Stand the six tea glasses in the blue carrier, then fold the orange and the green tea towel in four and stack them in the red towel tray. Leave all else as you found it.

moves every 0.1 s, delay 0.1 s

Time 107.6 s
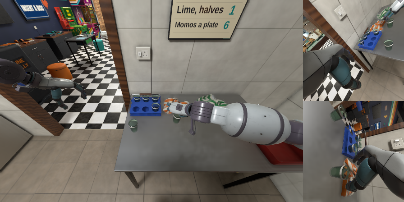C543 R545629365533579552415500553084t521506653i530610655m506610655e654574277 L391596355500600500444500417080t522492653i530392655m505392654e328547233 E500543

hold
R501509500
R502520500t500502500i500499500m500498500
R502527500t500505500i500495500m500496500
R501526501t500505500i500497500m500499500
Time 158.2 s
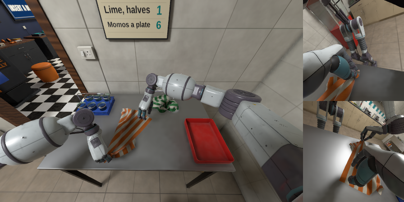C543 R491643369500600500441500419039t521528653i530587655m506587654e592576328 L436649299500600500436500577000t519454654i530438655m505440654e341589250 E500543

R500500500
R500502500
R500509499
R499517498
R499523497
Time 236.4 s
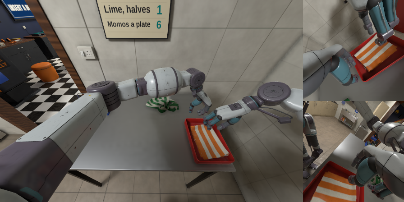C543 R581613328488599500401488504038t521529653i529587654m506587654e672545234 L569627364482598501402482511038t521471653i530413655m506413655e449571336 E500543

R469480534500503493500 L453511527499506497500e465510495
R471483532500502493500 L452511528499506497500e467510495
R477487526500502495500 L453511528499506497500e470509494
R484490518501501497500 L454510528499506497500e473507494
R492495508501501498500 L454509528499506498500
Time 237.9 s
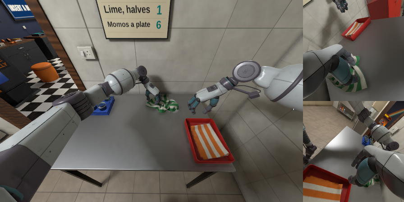C543 R566604345500600500400500509038t521529653i529587654m506587654e665546261 L500643404500600500409500541038t521471653i530413655m506413655e416581329 E500543

hold
L500500500
hold
L500502500
L499510500
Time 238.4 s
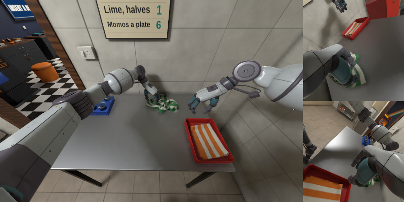C543 R566603345500600500400500509038t521529653i529587654m506587654e665546261 L498643406500600500409500542038t521471653i530413655m506413655e416580330 E500543

L499518500
L498523500
L499522501
L499521500
L501519499
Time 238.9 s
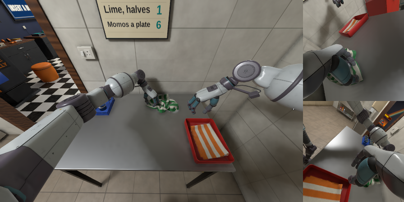C543 R566603345500600500400500509038t521529653i529587654m506587654e665546261 L498652406500600500409500542038t521471653i530413655m506413655e418584329 E500543

L500511500
hold
hold
hold
hold
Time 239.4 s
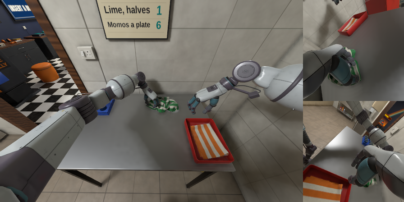C543 R566604345500600500400500509038t521529653i529587654m506587654e665546262 L498655406500600500409500542038t521471653i530413654m506413654e419586329 E500543

L499503500t500498500i500501500m500501500
Lt500495500i500504500m500505500
hold
R500499501 Li500505500m500505500
Lt500496500i500505500m500505500
Li500505500m500505500
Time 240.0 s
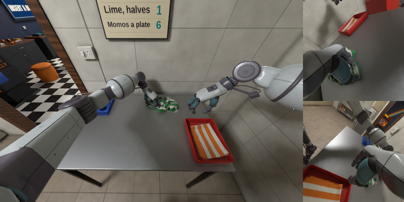C543 R566603345500600500400500509038t521529653i529587654m506587654e665546262 L498655406500600500409500542031t521468653i530416655m506418654e419586328 E500543

Lt500496500i500505500m500505500
Lt500496500i500505500m500505500
Lt500496500i500505500m500505500
Lt500496500i500506500m500505500
Lt500495500i500506500m500505500
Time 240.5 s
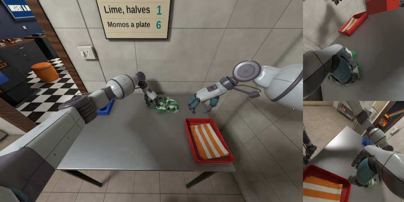C543 R566603345500600500400500509038t521529653i529587654m506587654e665546262 L498655406500600500409500542020t521464653i530423655m506425655e419586329 E500543

Lt500495500i500506500m500505500
Lt500495500i500507500m500505500
Lt500495500i500507500m500506500
Lt500495500i500507500m500506500
Lt500494500i500508499m500506500
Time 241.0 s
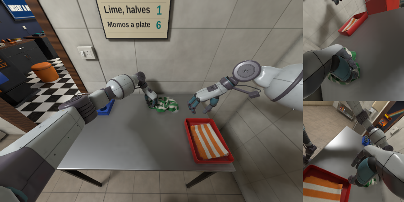C543 R566603345500600500400500509038t521529653i529587654m506587654e665546262 L498655406500600500409500542006t521458654i530431656m506432655e419586329 E500543

Lt500493499i500507498m500506499
Lt501491497i500508497m500504498
Lt502477493i499516494m500508496
Lt504467487i498522491m501511494
Lt504464485i498524489m501511494
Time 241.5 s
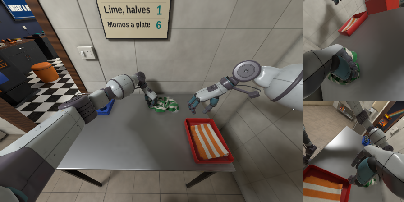C543 R566603345500600500400500509038t521529653i529587654m506587654e665546262 L498655406500600500409500542000t521456654i530437655m506438654e419586328 E500543

hold
hold
L496494496m501510495
L491485490e478493496
L484480484500499499500
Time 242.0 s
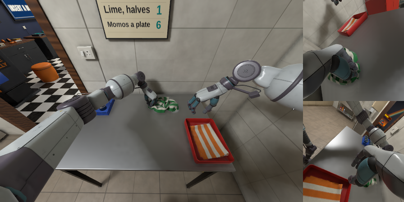C543 R566603345500600500400500509038t521529653i529587654m506587654e665546261 L497653404499600500409500542000t521455654i530438655m505439654e418585328 E500543

L478482478500498499500
L474491472499497499500
L472496469499497500500
L471500468499496500500
L471501469499496499500e457501475
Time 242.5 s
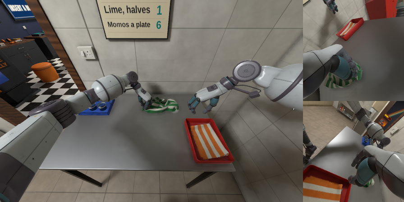C543 R566603345500600500400500509038t521529653i529587654m506587654e666546261 L485647392499600501408499538000t521455654i530438655m505440654e397585321 E500543

L471501469499496499500
L471501468499496500500
L471500468499496500500
L471500468499497499500
L471501469499497499500e465495470
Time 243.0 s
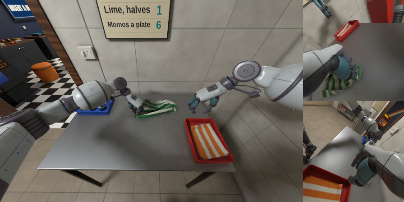C543 R566603345500600500400500509038t521529653i529587654m506587654e665546261 L470647375500600501405499531000t521455654i530438655m505439654e376585306 E500543

L472501470499496500500
L476500474499497500500
L482501479499498500500
L490501488
hold
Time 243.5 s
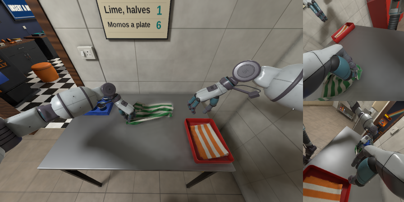C543 R566603345500600500400500509038t521529653i529587654m506587654e666546262 L458647362500600500403500526000t521455654i530438655m505439654e360582292 E500543

hold
hold
hold
hold
hold
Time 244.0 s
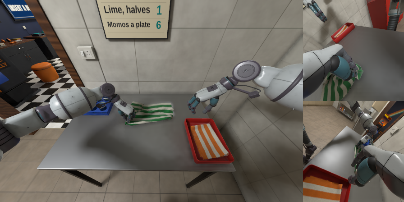C543 R566603345500600500400500509038t521529653i529587654m506587654e665546261 L458647362500600500403500526000t521455654i530438655m505439654e359582292 E500543

R499501502
R495507511500499500500t500499500i500501500
R490513522500498500500
R485520533500498500500
R481525541500498500500e480510541
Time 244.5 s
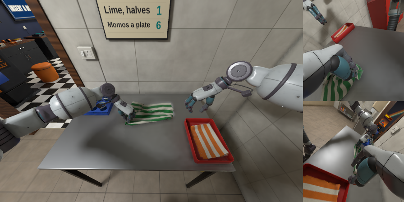C543 R563607351500600500400500507039t521528653i529588654m506587654e663548267 L458647362500600500403500526000t521455654i530438655m505439654e359582292 E500543

R479527545500497500500e475510546
R478526546501497500500e473512545
R479526546501498500500e471514542
R479527545501498500500e469515541 Lt505464485
R479526546501497500500e467514539
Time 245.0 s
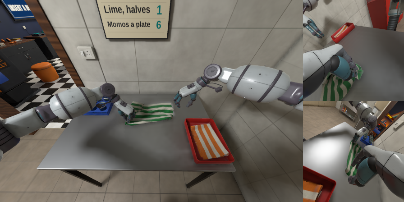C543 R552621374500600499400500503039t521528653i529588654m506587654e651554289 L458647362500600500403500526000t521455654i530438655m505439654e360583292 E500543

R479528546501497500500e464515538
R478526547502498499500e462515536
R479526546502498499500e460515535
R479527544501497500500e458516534
R481525542501497500500e457515530
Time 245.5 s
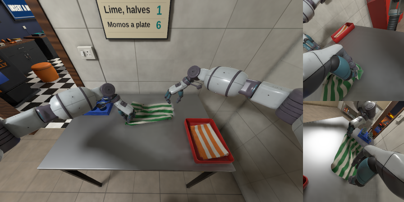C543 R541634397500600499400500498039t521528653i529588654m506587654e631562309 L458648362500600500403500526000t521455654i530438655m505439654e360582292 E500543

R484520534e463512524
R489513525502499499500
R495507513
hold
R501499500
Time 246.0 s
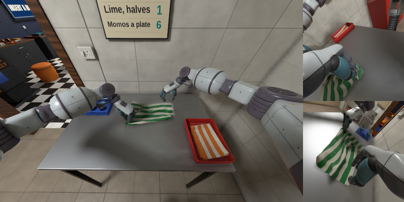C543 R535642410500600499400500495039t521528653i529588655m506587654e614568320 L458647361500600500403500526000t521455654i530438655m505439654e360582291 E500543

hold
hold
hold
R500500501
R500500501
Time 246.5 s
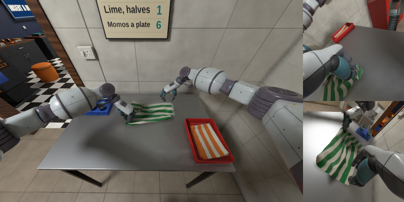C543 R535642410500600500400500495039t521528653i529588654m506587654e614567320 L458647362500600500403500526000t521455654i530438655m505439654e360582291 E500543

hold
hold
R500510500
R499519500
R498525500
R499523501
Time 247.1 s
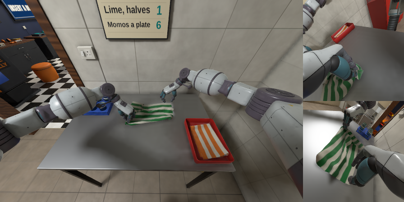C543 R535646411500600500400500495039t521528653i529588654m506587654e613570320 L458647362500600500403500526000t521455654i530438655m505439654e360582292 E500543

R499522500e494508501
R500519499
R500510500
hold
Rm500501500
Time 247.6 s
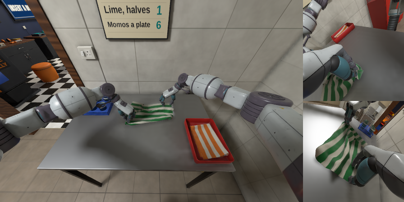C543 R534655411500600500400500495039t521528653i529588654m506587654e611574321 L458647362500600500403500526000t521455654i530438655m505439654e360582292 E500543

Ri501500500
hold
R501504500
R501503500t500502500i500499500m500499500
Rt500505500i500496500m500496500
hold
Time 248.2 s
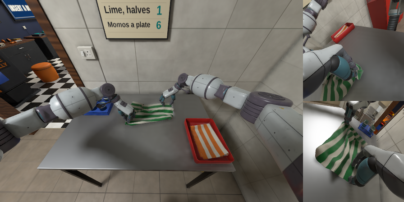C543 R534655411500600500400500495039t522528653i530587654m506587654e611574321 L458647362500600500403500526000t521455654i530438655m505439654e360583292 E500543

Rt500505500i500496500m500496500
Rt500505500i500496500m500496500
Rt500505500i500496500m500496500
Rt500505500i500496500m500496500
Rt500506499i500496500m500496500
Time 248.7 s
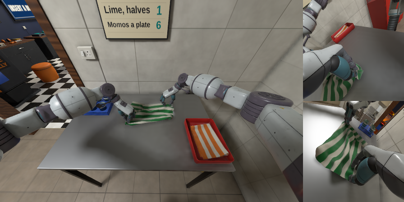C543 R534655411501600500400501495029t521532654i530581654m506581654e611574321 L458647362500600500403500526000t521455654i530438655m505439654e360583292 E500543

Rt500506499i500496500m500496500
Rt500506499i500495500m500496500
Rt500504500i500495500m500496500
Rt500503500i500495500m500496500
Rt500503500i500494500m500496500
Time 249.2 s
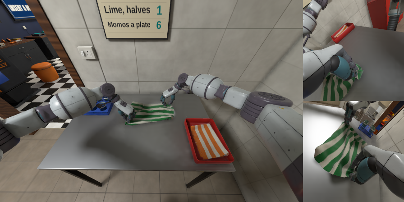C543 R534655411500600500400500495016t521539653i530576655m506575654e611574321 L458647362500600500403500526000t521455654i530438655m505439654e360582292 E500543

Rt500504500i500494500m500495500
Rt500504500i500494500m500495500
Rt500505500i500493500m500495500
Rt500506500i500493500m500494500
Rt500501500i500493499m500499499
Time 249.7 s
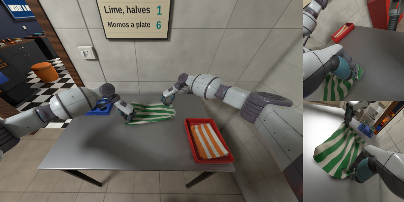C543 R534655411500600500400500495008t522541654i530568656m506571655e611574321 L458647362500600500403500526000t521455654i530438655m505439654e360582292 E500543

Rt500509498i500493498m500495498
Rt501522493i499487495m501490496
Rt503533487i499481491m501486494
Rt503535486i498479490m501485494
Rt504534486
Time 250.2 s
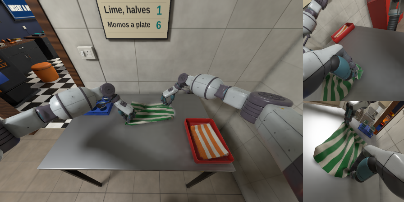C543 R534655411500600501400500495002t520544653i527563654m506570655e611574321 L458647362500600500403500526000t521455654i530438655m505439654e360582292 E500543

hold
Rt504534486
hold
Ri497478490
R501502500t503534486m501490495
R501494499 L499492500
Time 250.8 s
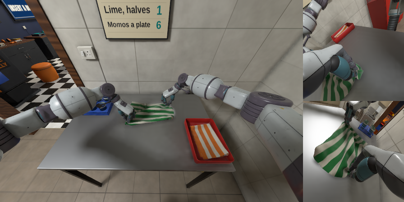C543 R534655411500600500400500495000t522545653i531563655m506565654e611574320 L458647362500600500403500526000t521455654i530438655m505439654e360582292 E500543

R501482497i498477489m501489494 L499482499
R501468491500501500500i498476489 L499472495
R500461483e523478491 L498468489e490484495
R499459474500502500500t504534485m501490495e528476487 L496465484500501500500
R499458470500503500500m501490495e530477484 L495463482
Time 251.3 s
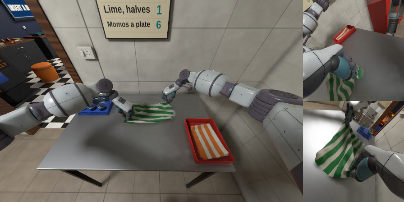C543 R534644407500600500400500496000t522545653i530563655m506564654e617568318 L457637359500600500403500526000t521455654i530438655m505439654e357578290 E500543

R500460467499503501500e530479482 L494465481499502500500
R500460467499503501500e528480482 L495466481
R499461466499503501500t503535485e527480481 L495466481499502500500
R499461465499503501500 L495467480
R499463463499503500500 L494467479499502500500
